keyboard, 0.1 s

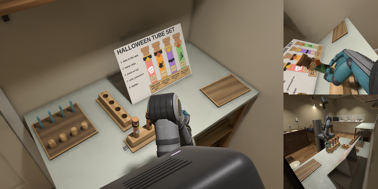R 156 866 692, -56 7 82, 77 40 49, 3, tips 15 27 90, 15 47 92, 5 37 57. Base. Camera 960, 0 74 67, 100 0 0

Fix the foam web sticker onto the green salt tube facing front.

> x1 thumb 0 -2 1 index 0 2 1
